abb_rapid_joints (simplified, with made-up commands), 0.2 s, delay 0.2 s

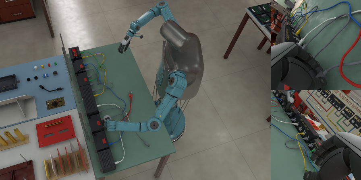R joints 50 82 -64 123 92 -25 -21, 422 -250 183, 19 23 -96, 62 73 30, 27, tips 16 26 124, 21 68 125, 4 68 125. L joints 36 45 -28 69 84 -67 -77, 517 359 38, 14 6 -99, -35 94 0, 10, tips 17 -35 124, 22 -59 125, 4 -60 125. Torso joints 347. Base. Camera 369 1172 1795, -3 -54 -84, -100 -2 4
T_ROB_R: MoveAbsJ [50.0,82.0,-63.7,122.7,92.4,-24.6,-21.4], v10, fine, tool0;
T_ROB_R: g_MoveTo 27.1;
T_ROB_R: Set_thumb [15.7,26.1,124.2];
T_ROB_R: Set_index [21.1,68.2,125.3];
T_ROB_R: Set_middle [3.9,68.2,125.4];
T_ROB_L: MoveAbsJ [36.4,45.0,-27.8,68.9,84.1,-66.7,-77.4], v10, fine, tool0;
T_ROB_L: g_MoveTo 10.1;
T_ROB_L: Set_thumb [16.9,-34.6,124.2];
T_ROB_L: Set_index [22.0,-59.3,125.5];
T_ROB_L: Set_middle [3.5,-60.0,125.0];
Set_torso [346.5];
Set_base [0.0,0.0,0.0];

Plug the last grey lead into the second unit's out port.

T_ROB_R: g_MoveTo 27.3;
T_ROB_R: Set_thumb [16.1,26.1,124.2];
T_ROB_R: Set_index [21.7,68.4,125.1];
T_ROB_R: Set_middle [3.9,68.3,125.5];
T_ROB_L: MoveAbsJ [34.0,46.3,-27.1,72.4,84.0,-65.4,-75.6], v80, fine, tool0;
T_ROB_L: g_MoveTo 0.0;
T_ROB_L: Set_thumb [17.2,-54.1,116.7];
T_ROB_L: Set_index [20.3,-46.9,120.6];
T_ROB_L: Set_middle [4.4,-53.2,121.7];
Set_base [0.0,0.1,0.0];
